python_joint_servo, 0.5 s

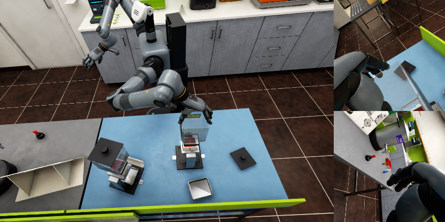R joints 148 69 -119 132 -115 46 -127, 477 -48 1018, 54 -25 -80, 66 72 22, 86, tips 16 -4 124, 28 98 125, 6 98 124, -17 98 121. L joints 75 58 80 97 -106 -88 30, -42 642 1107, 6 14 -99, 99 -16 4, 96, tips 17 16 121, 30 -111 121, 6 -107 124, -18 -107 121. Torso joints 529. Base. Camera 118 1032 1707, -7 -62 -78, -98 20 -7
right.servo_j([2.583, 1.201, -2.080, 2.310, -1.999, 0.810, -2.215])
right.gripper.move(0.086)
right.move_thumb(0.016, -0.004, 0.124)
right.move_index(0.028, 0.098, 0.125)
right.move_middle(0.006, 0.098, 0.124)
right.move_ring(-0.017, 0.098, 0.121)
left.servo_j([1.316, 1.005, 1.388, 1.699, -1.845, -1.539, 0.516])
left.gripper.move(0.096)
left.move_thumb(0.017, 0.016, 0.121)
left.move_index(0.030, -0.111, 0.121)
left.move_middle(0.006, -0.107, 0.124)
left.move_ring(-0.018, -0.107, 0.121)
torso.move(0.529)
base.move(0.000, 0.000, 0.000)

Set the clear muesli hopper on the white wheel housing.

right.move_index(0.028, 0.097, 0.124)
left.servo_j([1.315, 1.002, 1.391, 1.703, -1.843, -1.536, 0.514])
left.gripper.move(0.093)
left.move_thumb(0.014, -0.001, 0.123)
left.move_index(0.029, -0.090, 0.127)
left.move_middle(0.006, -0.099, 0.124)
left.move_ring(-0.017, -0.096, 0.124)
